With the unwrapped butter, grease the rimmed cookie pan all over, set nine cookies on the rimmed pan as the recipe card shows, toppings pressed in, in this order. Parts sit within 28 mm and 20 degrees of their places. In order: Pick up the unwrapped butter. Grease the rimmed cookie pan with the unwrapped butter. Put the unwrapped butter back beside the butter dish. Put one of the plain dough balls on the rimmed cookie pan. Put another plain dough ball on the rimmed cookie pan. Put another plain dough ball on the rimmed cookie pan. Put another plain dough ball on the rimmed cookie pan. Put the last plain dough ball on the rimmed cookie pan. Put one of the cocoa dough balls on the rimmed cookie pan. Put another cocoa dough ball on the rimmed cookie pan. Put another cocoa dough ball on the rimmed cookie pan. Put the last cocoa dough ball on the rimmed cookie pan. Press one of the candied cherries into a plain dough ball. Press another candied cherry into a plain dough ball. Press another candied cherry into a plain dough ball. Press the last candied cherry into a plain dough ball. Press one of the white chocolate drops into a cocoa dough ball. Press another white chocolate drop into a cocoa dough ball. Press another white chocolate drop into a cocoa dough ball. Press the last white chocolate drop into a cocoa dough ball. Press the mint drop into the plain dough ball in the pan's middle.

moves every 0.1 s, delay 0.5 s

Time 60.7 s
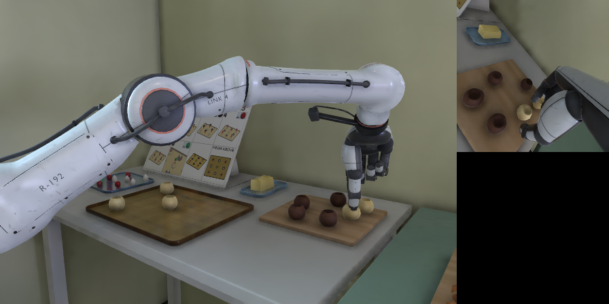C511 R572570457500600501527499596034t521528677i521606678m509562605r486557594l470556585e471512385

hold
R499499500
hold
R499500501
R500507503
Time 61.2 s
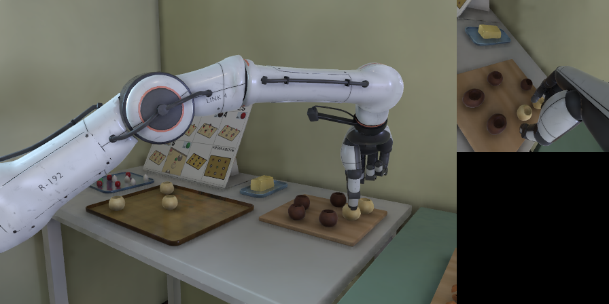C511 R572570457500600501527499596034t521528677i521606678m509562605r486557594l470556585e471512385

R501516505t500503500i500496500
R500520505t500505500i500494500
R499516503t500505500i500494500
R499509501t500505500i500494500
R499503500t500504500i500494500
Rt500504500i500494500
R499499499t500504500i500493500
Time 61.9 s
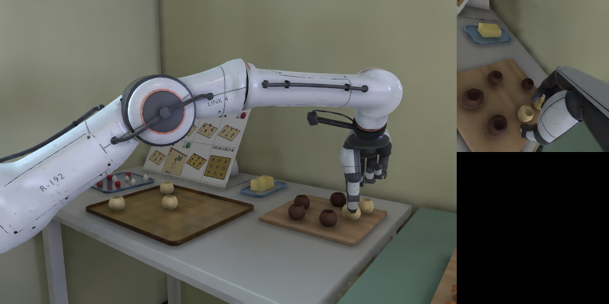C511 R572573459500600500527499596034t521528677i521605678m509562605r486557594l470556585e472513386

Rt500501500i500497499
Rt500504499i500494498m500500499r500500499l501500499
Rt501509498i501490497m500500496r500500496l501500496
Rt501512497i501489497
